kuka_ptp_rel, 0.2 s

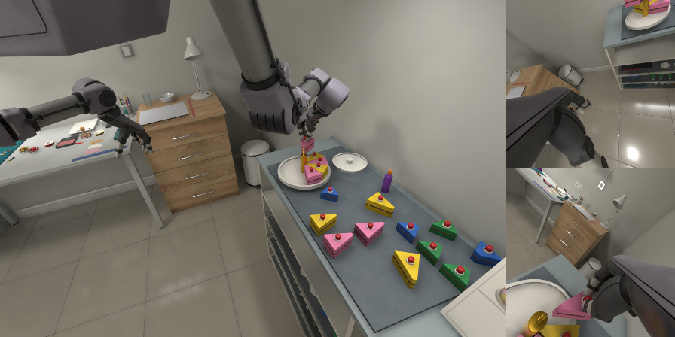R joints 21 1 68 35 -67 -65, 553 -178 146, 5 3 -100, 56 83 6, 5, tips 15 37 124, 21 58 125, 5 57 126, -12 43 55, -28 40 51. L joints -46 13 135 6 -72 6, 167 305 213, -33 4 -94, -94 5 34, 96, tips 15 12 123, 26 -105 124, 5 -106 125, -16 -106 122, -40 -102 103. Torso joints 718. Base. Camera -237 -426 604, 68 44 -58, 47 -88 -11

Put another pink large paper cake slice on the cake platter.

R: PTP_REL {A1 1.02, A2 0.14, A3 -2.61, A4 1.06, A5 0.22, A6 -2.63}
R: GRIP(0.0)
